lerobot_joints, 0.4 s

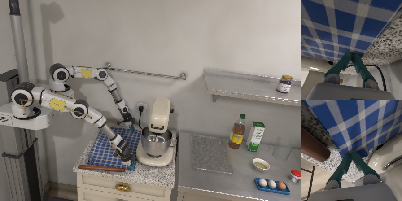R joints -15 98 -9 43 48 22 -22, 606 -36 18, 33 25 -91, 0 97 26, 0. L joints 40 90 18 67 -6 3 -38, 533 379 16, 44 0 -90, 1 100 0, 0. Torso joints 934. Camera 766 -1158 1005, -7 90 -42, 99 12 10
{"right_j1.pos": -15.3, "right_j2.pos": 98.0, "right_j3.pos": -9.2, "right_j4.pos": 42.7, "right_j5.pos": 48.5, "right_j6.pos": 22.1, "right_j7.pos": -21.6, "right_grip.pos": 0, "left_j1.pos": 40.1, "left_j2.pos": 89.8, "left_j3.pos": 18.0, "left_j4.pos": 67.2, "left_j5.pos": -6.0, "left_j6.pos": 3.1, "left_j7.pos": -37.7, "left_grip.pos": 0, "t1.pos": 933.7}

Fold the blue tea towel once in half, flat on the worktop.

{"right_j1.pos": -19.4, "right_j2.pos": 86.3, "right_j3.pos": -11.3, "right_j4.pos": 58.4, "right_j5.pos": 48.2, "right_j6.pos": 18.5, "right_j7.pos": -21.0, "right_grip.pos": 24, "left_j1.pos": 38.9, "left_j2.pos": 81.2, "left_j3.pos": 16.0, "left_j4.pos": 74.6, "left_j5.pos": -4.5, "left_j6.pos": 4.5, "left_j7.pos": -35.3, "left_grip.pos": 24, "t1.pos": 934.2}
